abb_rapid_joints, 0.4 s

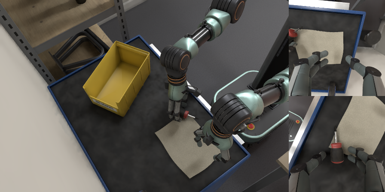R joints 63 -20 37 6 -92 -12, 681 26 26, 9 28 -96, 86 46 21, 55, tips 0 -37 146, 12 36 147, -12 36 147. L joints 70 -3 41 -1 -106 -86, 712 208 95, 9 0 -100, -3 100 0, 43, tips 0 31 145, 12 -30 146, -12 -30 146. Torso joints 735. Camera 961 331 878, -21 -44 -87, -83 56 -8
T_ROB_R: MoveAbsJ [63.5,-19.5,37.4,5.6,-92.2,-12.0], vmax, fine, tool0;
T_ROB_R: g_MoveTo 55.2;
T_ROB_R: Set_thumb [0.0,-36.6,145.8];
T_ROB_R: Set_index [11.5,35.7,146.5];
T_ROB_R: Set_middle [-11.5,35.7,146.5];
T_ROB_L: MoveAbsJ [70.2,-3.1,41.2,-1.5,-105.9,-86.1], vmax, fine, tool0;
T_ROB_L: g_MoveTo 43.5;
T_ROB_L: Set_thumb [0.0,31.0,145.3];
T_ROB_L: Set_index [11.5,-29.6,146.4];
T_ROB_L: Set_middle [-11.5,-29.6,146.4];
Set_torso [735.0];

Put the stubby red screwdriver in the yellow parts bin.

T_ROB_R: MoveAbsJ [63.4,-19.5,36.4,5.6,-91.1,-12.1], vmax, fine, tool0;
T_ROB_R: g_MoveTo 53.7;
T_ROB_R: Set_thumb [0.0,-34.5,145.4];
T_ROB_R: Set_index [11.5,33.7,146.5];
T_ROB_R: Set_middle [-11.5,33.7,146.5];
T_ROB_L: MoveAbsJ [70.4,-3.0,40.5,-1.4,-105.5,-86.1], vmax, fine, tool0;
T_ROB_L: Set_thumb [0.0,31.3,145.4];
T_ROB_L: Set_index [11.5,-29.5,146.4];
T_ROB_L: Set_middle [-11.5,-29.5,146.4];
